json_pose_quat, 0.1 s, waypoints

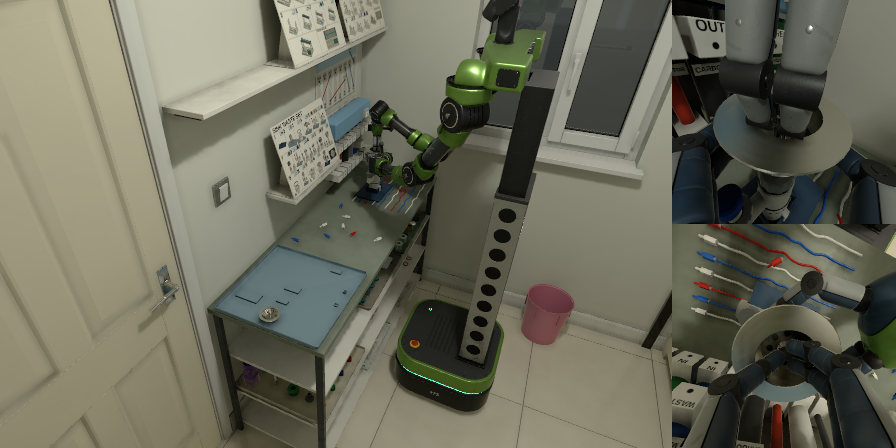R 589 -325 1027, -2 4 -100, -44 90 5, 1, tips 0 -7 144, 12 11 146, -12 10 146. L 585 -323 998, 61 -74 -26, -77 -64 1, 67, tips 0 41 144, 12 -44 147, -12 -41 147. Base. Camera -169 1647 1980, 37 -74 -56, -89 -45 0
{"right": {"position": [0.589, -0.325, 1.027], "rotation": [0.006, 0.226, -0.974, -0.024], "gripper": 0.001, "thumb": [0.000, -0.007, 0.144], "index": [0.012, 0.011, 0.146], "middle": [-0.012, 0.010, 0.146]}, "left": {"position": [0.585, -0.323, 0.998], "rotation": [0.262, 0.721, -0.334, 0.547], "gripper": 0.067, "thumb": [0.000, 0.041, 0.144], "index": [0.012, -0.044, 0.147], "middle": [-0.012, -0.041, 0.147]}, "base": [0.000, 0.000, 0.000]}

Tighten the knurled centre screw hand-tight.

{"right": {"position": [0.589, -0.325, 1.022], "rotation": [0.005, 0.174, -0.984, -0.025], "gripper": 0.000, "thumb": [0.000, 0.018, 0.128], "index": [0.012, -0.012, 0.134], "middle": [-0.012, -0.013, 0.135]}, "left": {"position": [0.586, -0.323, 0.998], "rotation": [0.254, 0.720, -0.336, 0.551], "gripper": 0.052, "thumb": [0.000, 0.025, 0.142], "index": [0.012, -0.029, 0.146], "middle": [-0.012, -0.030, 0.146]}, "base": [0.000, -0.001, 0.000]}
